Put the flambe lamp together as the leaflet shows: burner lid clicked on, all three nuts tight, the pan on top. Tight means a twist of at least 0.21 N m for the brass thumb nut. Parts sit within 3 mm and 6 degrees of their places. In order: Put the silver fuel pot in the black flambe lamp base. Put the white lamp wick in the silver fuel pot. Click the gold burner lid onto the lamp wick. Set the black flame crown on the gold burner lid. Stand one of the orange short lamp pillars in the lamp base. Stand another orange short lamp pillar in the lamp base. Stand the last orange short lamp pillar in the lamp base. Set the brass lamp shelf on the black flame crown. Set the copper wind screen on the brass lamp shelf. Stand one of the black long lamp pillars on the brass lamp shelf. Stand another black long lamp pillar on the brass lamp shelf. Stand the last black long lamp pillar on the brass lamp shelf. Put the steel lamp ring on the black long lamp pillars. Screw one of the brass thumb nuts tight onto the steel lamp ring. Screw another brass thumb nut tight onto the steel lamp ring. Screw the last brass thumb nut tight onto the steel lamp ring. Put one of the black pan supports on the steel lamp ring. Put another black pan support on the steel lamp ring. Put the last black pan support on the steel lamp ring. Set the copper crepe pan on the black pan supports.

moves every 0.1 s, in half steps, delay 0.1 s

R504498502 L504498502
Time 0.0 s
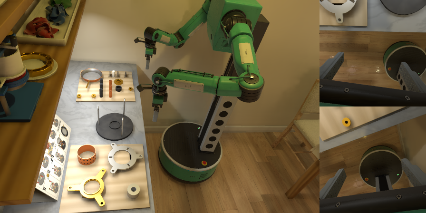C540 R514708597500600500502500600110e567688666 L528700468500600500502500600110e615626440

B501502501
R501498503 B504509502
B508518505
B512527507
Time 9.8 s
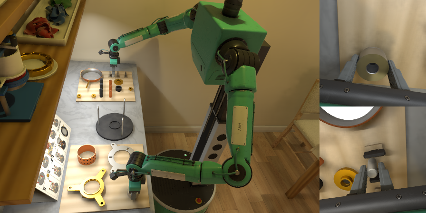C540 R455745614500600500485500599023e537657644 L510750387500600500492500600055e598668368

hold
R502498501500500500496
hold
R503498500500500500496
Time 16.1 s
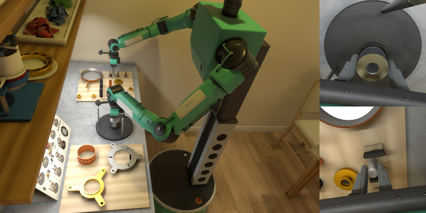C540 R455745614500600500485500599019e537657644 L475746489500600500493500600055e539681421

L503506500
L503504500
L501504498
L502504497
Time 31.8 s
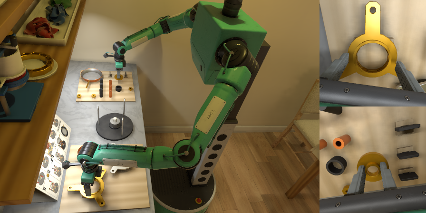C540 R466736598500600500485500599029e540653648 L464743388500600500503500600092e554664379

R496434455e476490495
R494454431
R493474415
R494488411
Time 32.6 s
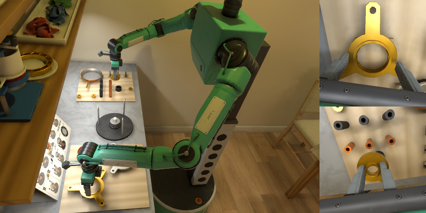C540 R462723567500600500485500599029e526662632 L464743388500600500503500600092e554665379

R495500412
R494498411
R495496409499500502500
R499498407e464516428
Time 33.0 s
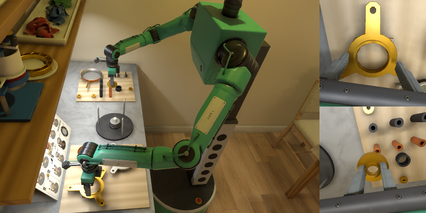C540 R461723547500600500485500599029e519668617 L464743388500600500503500600092e554665379

R503498405
R507498406
R515500409
R521500414
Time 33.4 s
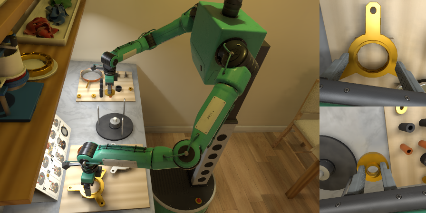C540 R461724526500600500485500599029e513672602 L464743388500600500503500600092e554664379

R529500414
R535500416
R538500419
R537502423e492508437
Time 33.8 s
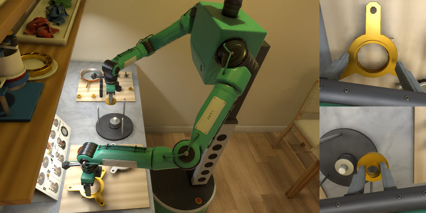C540 R467724507500600500485500599029e511675587 L464743388500600500503500600092e554664379

R537506430
R532514439
R523524459
R514530481
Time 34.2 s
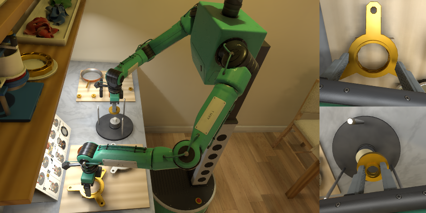C540 R475728491500600500485500599029e512678577 L464744388500600500503500600092e554664379

R506528495
R504524501
R503518502
R502512501
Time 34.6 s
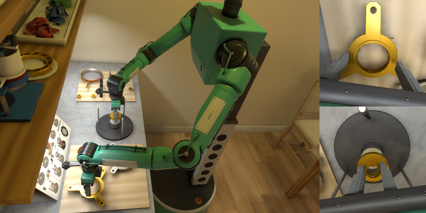C540 R475734490500600500485500599029e513679576 L464743388500600500503500600092e554664379

R502504501
hold
hold
hold
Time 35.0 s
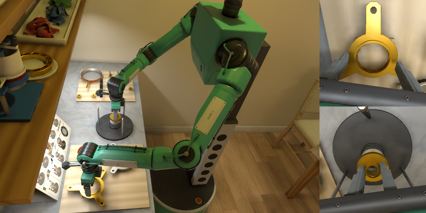C540 R475734490500600500485500599029e513680575 L464744388500600500503500600092e554664379

R500500503
R499502502
R497504500
R499504502
R500506503
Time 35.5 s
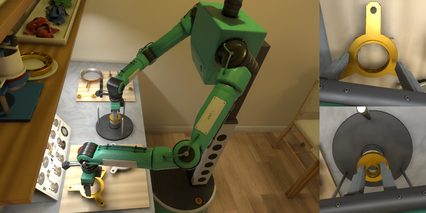C540 R475736490500600500485500599029e514680575 L464744388500600500503500600092e554664379

R502508504
R503508502
R503508502
R500510503
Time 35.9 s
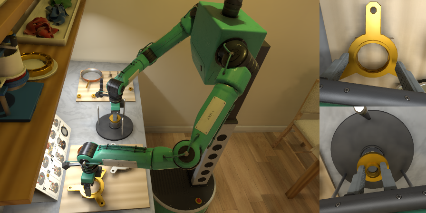C540 R475738490500600500485500599029e514680575 L464743388500600500503500600092e554664379

R500510503
R502506501
R502504501
hold
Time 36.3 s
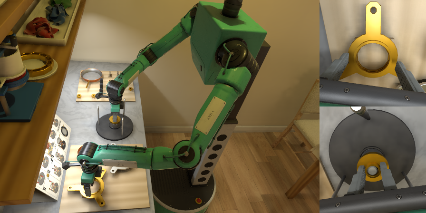C540 R475740490500600500485500599029e515681575 L464744388500600500503500600092e554664379

R503500502
hold
hold
R500498503
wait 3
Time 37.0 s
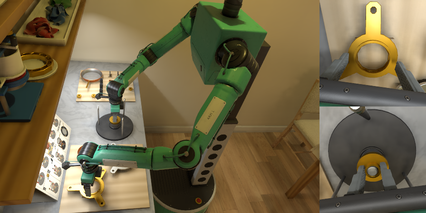C540 R475740490500600500485500599029e515681575 L464744388500600500503500600092e554664379

R502498501
R503500500
R503502500
R502504501
R500504503
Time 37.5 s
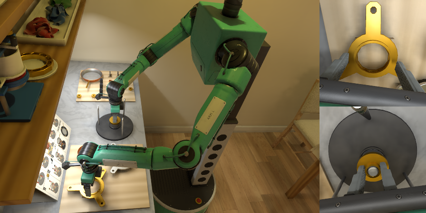C540 R475741490500600500485500599029e515681574 L464744388500600500503500600092e554664379

R503504502
R503504502
R502506501
R502508501
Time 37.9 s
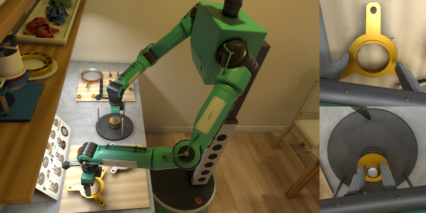C540 R475742490500600500485500599029e515681574 L464743388500600500503500600092e554664379

R502512501
R502514501
R502516501
R502518501
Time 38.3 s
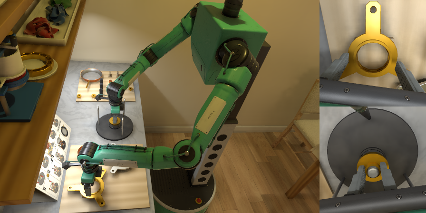C540 R475742489500600500485500599029e515681573 L464743388500600500503500600092e554664379

R502520501500502500500
R502522501
R503524502
hold
hold
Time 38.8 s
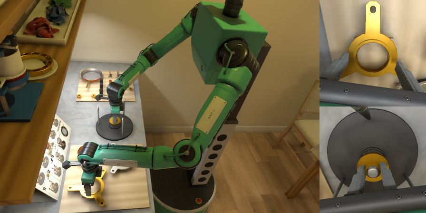C540 R475742489500600500485500599029e515681573 L464743388500600500503500600092e554664379

R503522502
R503520502
R503516502
R503512502
R502506501
R502502501
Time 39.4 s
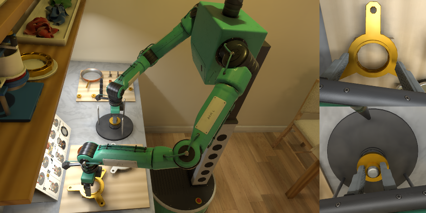C540 R475742489500600500485500599029e515681573 L464743388500600500503500600092e554665379

R502500501
R503496502
R502494501
R502492501
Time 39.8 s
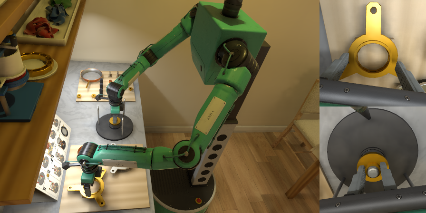C540 R475742489500600500485500599029e515681573 L464744388500600500503500600092e554664379

R502492501
hold
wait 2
R502500504
R502502504
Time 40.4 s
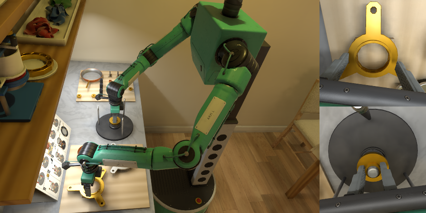C540 R475741489500600500486500599029e515681574 L464743388500600500503500600092e554664379

hold
R502502501500500500517
Re494494498
hold
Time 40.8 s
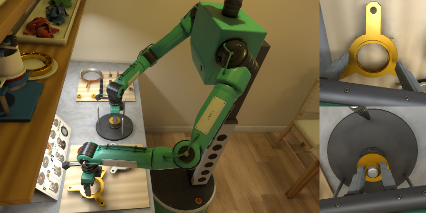C540 R475742489500600500486500599046e515681574 L464743388500600500503500600092e554664379

hold
R503498502
R503492502
R503484502
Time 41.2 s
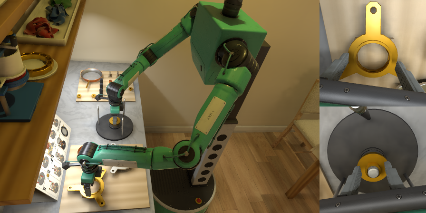C540 R475742489500600500486500599046e515681574 L464744388500600500503500600092e554664379

R502470504
R501458506
R500442507
R498434516
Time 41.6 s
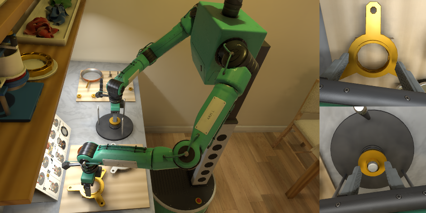C540 R475735490500600500486500599046e513679575 L464743388500600500503500600092e554664379

R488448543
R477468568
R468484583
R467494588500498500500e497482565
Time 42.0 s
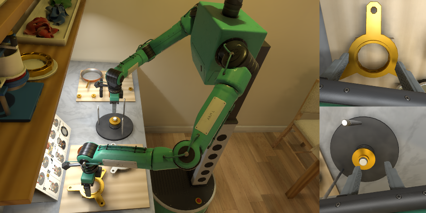C540 R471725500500600500485500599046e512676586 L464744388500600500503500600092e554664379

R473498587
R477498588
R483502590
R488504590500500500512
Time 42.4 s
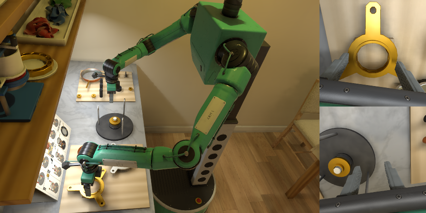C540 R465725519500600500485500599046e514673601 L464743388500600500503500600092e554664379

R494506592
R499506592
R507510592e526480566
R511510590
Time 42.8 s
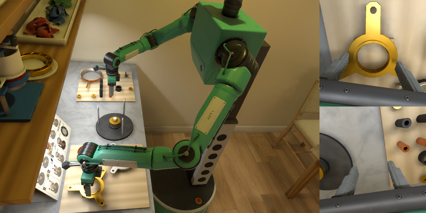C540 R463726539500600500485500599058e520669617 L464743388500600500503500600092e554664379

R513512590
R515512588
R515512588
R515514588
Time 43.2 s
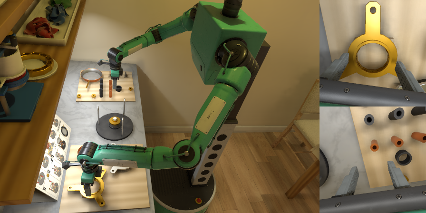C540 R466729559500600500485500599058e528665631 L464743388500600500503500600092e554664379

R515528581
R514546568
R511556546
R507556525
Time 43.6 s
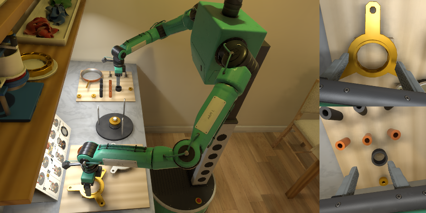C540 R469737575500600500485500599058e535662638 L464743388500600500503500600092e554664379

R504548508
R500538500
R501530498
R503526500e494506491
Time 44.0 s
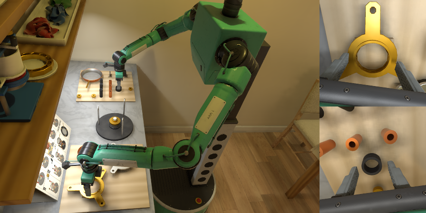C540 R469747576500600500485500599058e536666636 L464743388500600500503500600092e554664379

R503520500
R500512503
R502506501
hold
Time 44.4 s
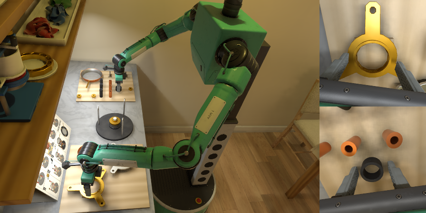C540 R469752577500600500485500599058e535666635 L464743388500600500503500600092e554665379

hold
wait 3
R501498498
hold
hold
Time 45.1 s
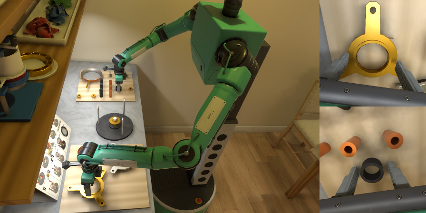C540 R469752576500600500485500599058e535666635 L464743388500600500503500600092e554665379

hold
R502498501500500500496
hold
R503498500500500500496
hold
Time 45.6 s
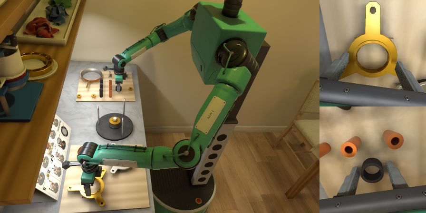C540 R469752576500600500485500599050e535666635 L464743388500600500503500600092e554665379

R503500500500500500496
hold
R502498501500500500496
hold
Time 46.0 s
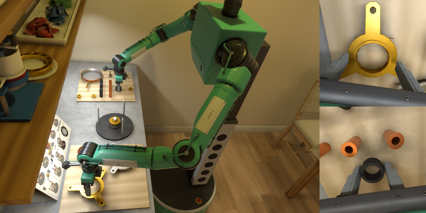C540 R469752576500600500485500599042e535666635 L464743388500600500503500600092e554665379

R502498501499500502496
hold
R503498500500500500496
hold
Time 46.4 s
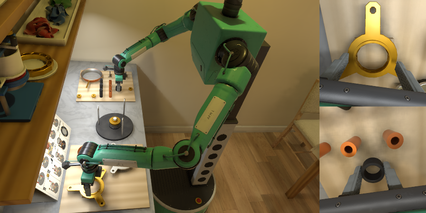C540 R469752576500600500485500599041e535666635 L464743388500600500503500600092e554665379

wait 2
R502492501
R502482501
R502468501
R502456501
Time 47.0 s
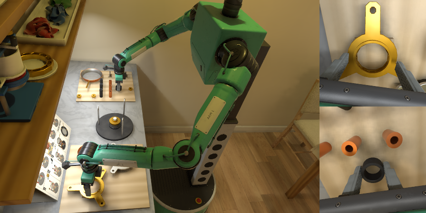C540 R469748577500600500485500599041e535665636 L464743388500600500503500600092e554665379

R502438501
R503424500
R500418487
R497422470
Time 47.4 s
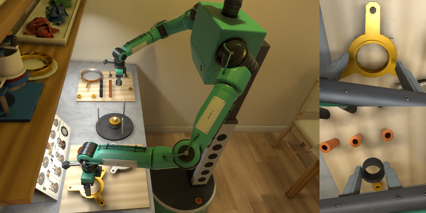C540 R469735576499600500485500599041e535660640 L464743388500600500503500600092e554665379

R493440442
R491464418
R489484407
R487496406
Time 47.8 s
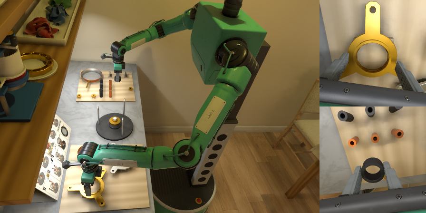C540 R467725562500600500485500599041e527664631 L464743388500600500503500600092e554665379

R489500407
R489500410e456520428
R492498410
R495498409
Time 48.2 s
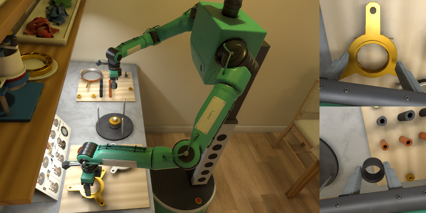C540 R464725542500600500485500599041e518669615 L464743388500600500503500600092e554664379

R503498408
R509496407
R513496408
R521496408
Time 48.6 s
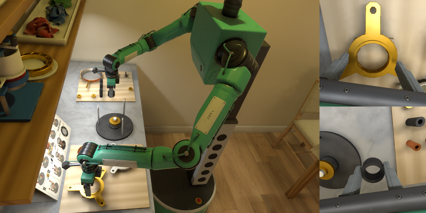C540 R464725521500600500485500599041e513673599 L464743388500600500503500600092e554664379

R528498411
R536500415
R535498419e492508434
R533500425
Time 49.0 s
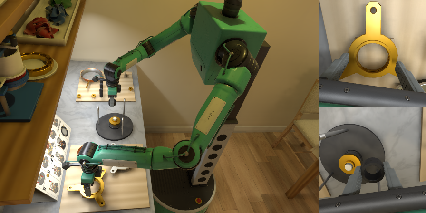C540 R470725502500600500485500599041e511676584 L464744388500600500503500600092e554664379

R526514442
R519532461
R510534483
R504530498
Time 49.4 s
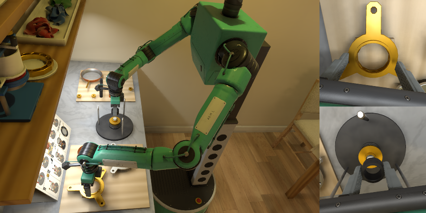C540 R475730490500600500485500599041e512678575 L464744388500600500503500600092e554664379

R502524504
R500520503
R500516503
R500514503
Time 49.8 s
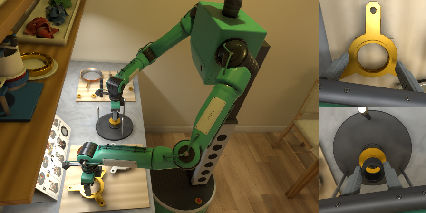C540 R475736490500600500485500599041e513680575 L464743388500600500503500600092e554664379

hold
hold
hold
hold
